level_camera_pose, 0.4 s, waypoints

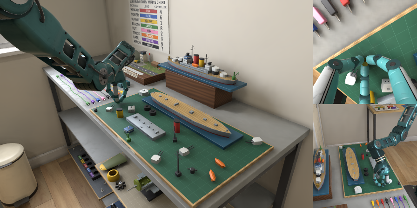R -200 457 954, 0 100 0, 90 0 -43, 7, tips 0 -11 152, 10 6 152, -11 6 152. Base. Camera 491, -2 46 89, 100 5 0
R450614488500600500590500457007t500500500i500500500m500500500 B500500500

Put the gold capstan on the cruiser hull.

R464602478500600500587500450000t500507496i491495495m509494494
